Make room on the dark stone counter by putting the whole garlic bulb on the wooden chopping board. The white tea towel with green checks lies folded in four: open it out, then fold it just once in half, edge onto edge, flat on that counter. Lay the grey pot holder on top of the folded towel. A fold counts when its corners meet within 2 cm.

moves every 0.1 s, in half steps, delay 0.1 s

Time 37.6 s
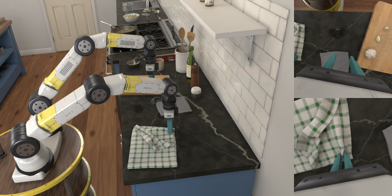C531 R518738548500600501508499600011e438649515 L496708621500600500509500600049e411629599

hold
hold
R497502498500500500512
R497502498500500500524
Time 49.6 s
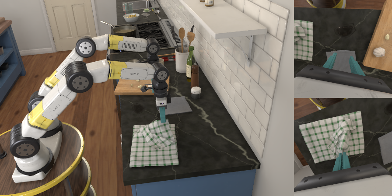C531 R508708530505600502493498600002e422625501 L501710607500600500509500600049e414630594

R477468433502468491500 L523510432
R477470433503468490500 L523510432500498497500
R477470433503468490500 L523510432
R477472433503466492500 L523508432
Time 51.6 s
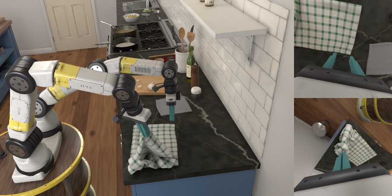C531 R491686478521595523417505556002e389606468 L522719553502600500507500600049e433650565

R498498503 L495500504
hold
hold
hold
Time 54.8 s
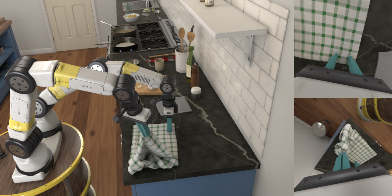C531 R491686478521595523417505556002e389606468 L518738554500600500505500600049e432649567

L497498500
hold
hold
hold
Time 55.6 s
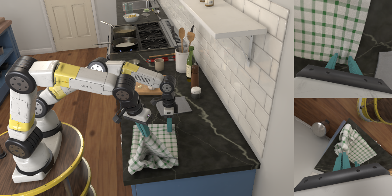C531 R491686478521595523417505556002e389606468 L518738554500600500505500600039e432649568

hold
L496498502500500500497
hold
L499500502
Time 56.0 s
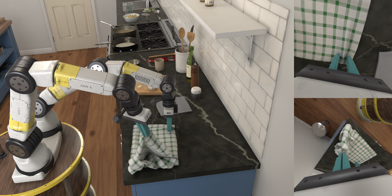C531 R491686478521595523417505556002e389606468 L518738554500600500505500600027e432649568

hold
hold
hold
L498500506
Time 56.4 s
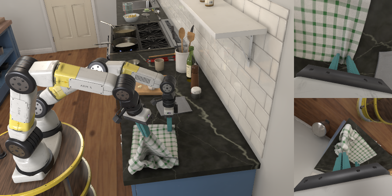C531 R491686478521595523417505556002e389606468 L518738554500600500505500600027e433650568

L497500510
L498498513
L498498513
L498500513
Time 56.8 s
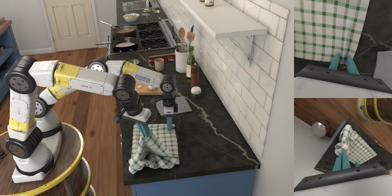C531 R491686478521595523417505556002e389606468 L518738556500600500505500600027e433649568

L497500510
L498498506
hold
hold
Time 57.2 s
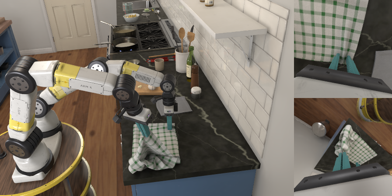C531 R491686478521595523417505556002e389606468 L518738557500600500505500600027e432649569

hold
hold
hold
hold
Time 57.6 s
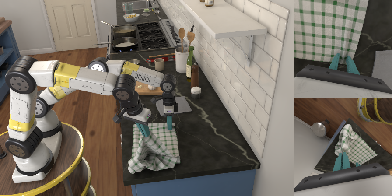C531 R491686478521595523417505556002e389606468 L518738557500600500505500600027e432649569

hold
hold
hold
hold
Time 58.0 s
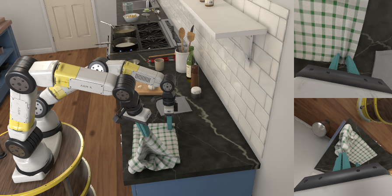C531 R491686478521595523417505556002e389606468 L518738557500600500505500600027e432649569

L496500502500500500511
hold
hold
hold
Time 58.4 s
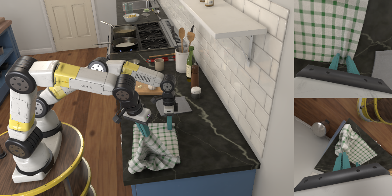C531 R491686478521595523417505556002e389606468 L518738557500600500505500600027e432649569

hold
hold
hold
hold
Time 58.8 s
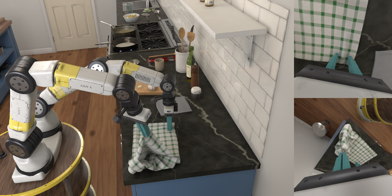C531 R491686478521595523417505556002e389606468 L518738557500600500505500600038e432649569

hold
L496498502500500500493
L497498500
L497498500500500500490
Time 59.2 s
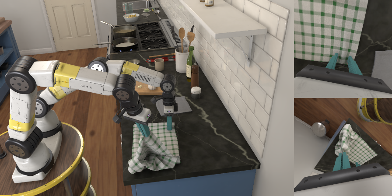C531 R491686478521595523417505556002e389606468 L518738557500600500505500600038e432649569

hold
L497498500500500500490
L497500500500500500490
L499500502501500498490
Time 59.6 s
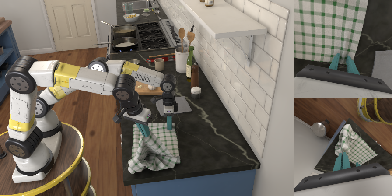C531 R491686478521595523417505556002e389606468 L518738557499600500505500600018e433650569

hold
L499498502500500500503
hold
hold
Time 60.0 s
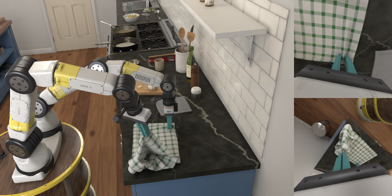C531 R491686478521595523417505556002e389606468 L518738557500600501505499600020e433650569

hold
hold
hold
L494498501498500499490
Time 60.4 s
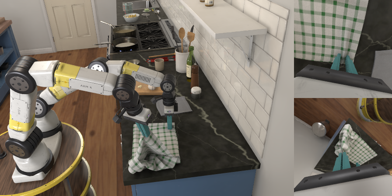C531 R491686478521595523417505556002e389606468 L518738557500600501505499600020e433650569

L494498501498500499490
L497498500500500500490
hold
L497500500500500500491
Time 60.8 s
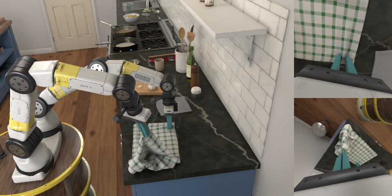C531 R491686478521595523417505556002e389606468 L518738557500600500505500600010e432649569

L496498502500500500495
L496498502500500500495
L499500502500500500495
hold
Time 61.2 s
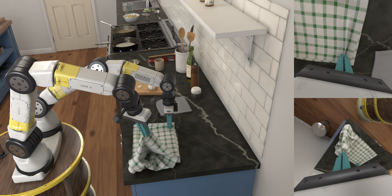C531 R491686478521595523417505556002e389606468 L518738557500600500505500600003e432649569

hold
hold
hold
hold
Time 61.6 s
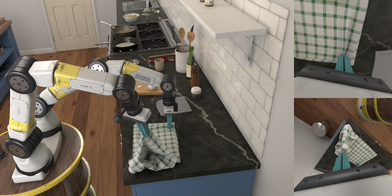C531 R491686478521595523417505556002e389606468 L518738557500600500505500600003e433650569

R490484507496494499500 L474460505501498496500
R482470514491488498500 L448420509500496493500
R475462516490486497500 L437402510500494493500
R478466516491486498500 L439408512499494494500
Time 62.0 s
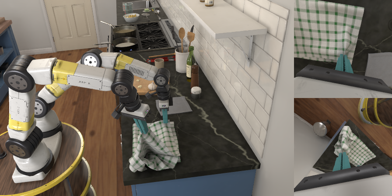C531 R489682480521596520414508551002e388605469 L511727558503600501503499600003e426639571

R481468516491488498500 L442408511499494494500
R481466516491488498500 L443408512499494494500
R479464514488486499500 L442408511501496496500
R481464516490486497500 L440408513501496496500
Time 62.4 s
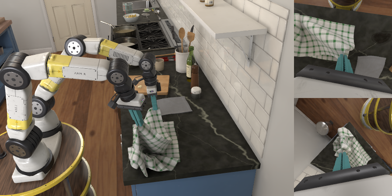C531 R485675483520597515410512542002e383603471 L498707561509600500499500600003e409621574

R481466516491488498500 L439408512499494494500
R478466516491488498500 L440408510499494494500
R478464513491486498500 L443408510502494494500
R476464512490486500500 L442408511502494494500
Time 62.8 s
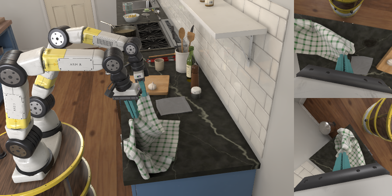C531 R480666487520597510406516530002e378601473 L484684563514599501494499600003e387607576

R476464512490488500500 L440410513499494494500
R473462512491488498500 L439412514499496494500
R471460508490486497500 L440416520501496496500
R470460507491488498500 L441420528501494496500
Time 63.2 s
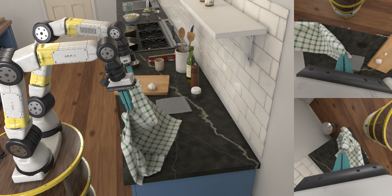C531 R475658489521598504404519519002e374600475 L471665567519598502490500600003e370601579

R465458506494492501500 L441426538
R462456504 L438430546
R459454502 L438436556
R456454502499500502500 L436442565500500503500
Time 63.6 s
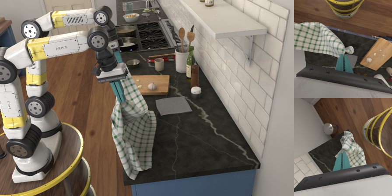C531 R467649490520598503403520515002e367599476 L458649577521598502489500599003e357599581

R451450498 L436446569
R449448494 L436448572
R448448493500500503500 L436448572500500503500
R446448495 L436446572
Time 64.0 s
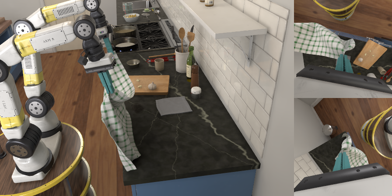C531 R458639489520598502403519515002e362598476 L446639591520598502489500599003e350598582

R446448495 L439448572500498503500
R445448494499500502500 L437450570500500503500
R452464494 L443462567500500503500
R462484494 L452482557
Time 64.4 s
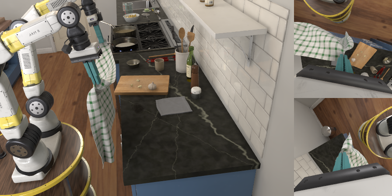C531 R446628488519598502403518515002e355598477 L433628607518598502489500599003e344598583

R478528496 L472526537
R494566498501500498500 L492568517501500498500
R510588500501500496500 L511590506501500496500
R524590501 L525592504502500494500
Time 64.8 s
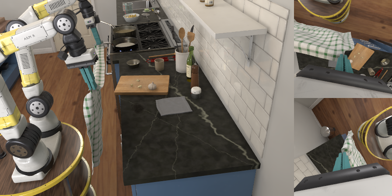C531 R444639488519598502403519515002e347598477 L430639614519598502489500599003e338598583

R546580505500500493500 L548580506502500494500
R570568507502500491500 L568568509500500493500
R583560509502498491500 L583558509502500491500
R590554510500498490500 L590554510502498491500
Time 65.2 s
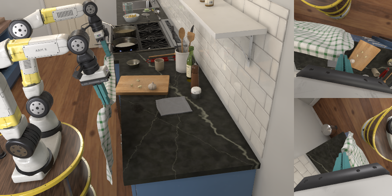C531 R458656490523597503404523515002e355598476 L444656616524597502489500599003e345598584

R593552509500500490500 L592552511502498491500
R594550511500500490500 L592550511502500491500
R594550511500500490500 L593550509502500491500
R593552509502500491500 L594550511503500490500
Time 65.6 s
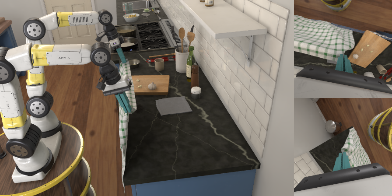C531 R479668492529596503405528515002e372600475 L465668618529596503489500599003e362600586

R593552509503500490500 L594552511503500490500
R593552509501500488500 L593552509500500490500
R590552510500500490500e582530494 L590552510500500490500
R587554510500500490500 L587554510502500491500
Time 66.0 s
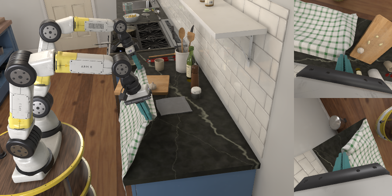C531 R500680495534594504407533515002e390605475 L486680621535594503489500599003e379605589

R584556508502502491500 L583556509502500491500
R581558508500500493500 L580558510502500491500
R578558509500500493500 L577558510502500491500
R574560508500500493500 L574560508502500491500
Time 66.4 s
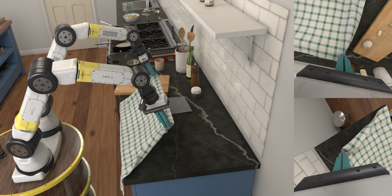C531 R516692496538592505408537515002e403611475 L502692623539592504489500599003e391611591

R572560507500500493500 L572562507502500491500
R572562507500500493500 L572562507502500491500
R572562507500500493500 L571562508502500491500
R571562508 L570562510502500491500
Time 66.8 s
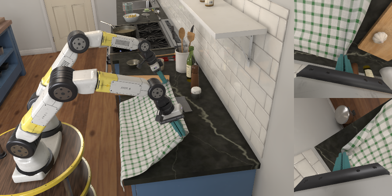C531 R534708498542591505410541516002e422625477 L520708625544590505489500599003e408625594

R571562508500500493500 L571562508502500491500
R570562507 L570562507500500493500
R570562507500500493500 L570560507500498493500
R570562507500500493500 L571560508502498491500
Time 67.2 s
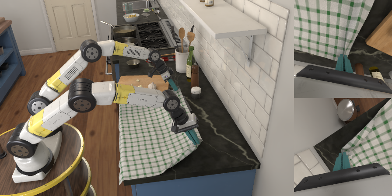C531 R549720500544590506411543516002e432636479 L534720626548588505489500599003e418636596

R570562507500500493500 L571562508502500491500
R565558506 L564558508502500491500
R539534504499502494500 L536534505
R510508500 L509508502
